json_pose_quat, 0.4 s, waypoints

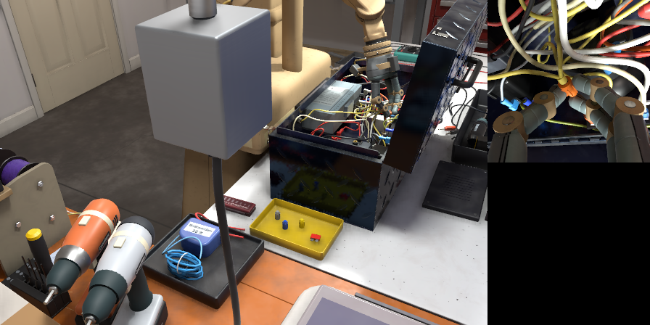R 13 424 147, 20 35 -91, -93 37 -7, 2, tips 0 -9 122, 10 9 123, -10 6 123. Camera 991 669 647, -70 -46 -54, -52 85 -5
{"arm": {"position": [0.013, 0.424, 0.147], "rotation": [0.189, -0.555, 0.805, 0.089], "gripper": 0.002, "thumb": [0.000, -0.009, 0.122], "index": [0.010, 0.009, 0.123], "middle": [-0.010, 0.006, 0.123]}}

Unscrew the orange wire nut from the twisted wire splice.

{"arm": {"position": [0.015, 0.424, 0.146], "rotation": [0.072, -0.539, 0.822, 0.169], "gripper": 0.001, "thumb": [0.000, -0.004, 0.120], "index": [0.010, 0.003, 0.121], "middle": [-0.010, 0.005, 0.122]}}
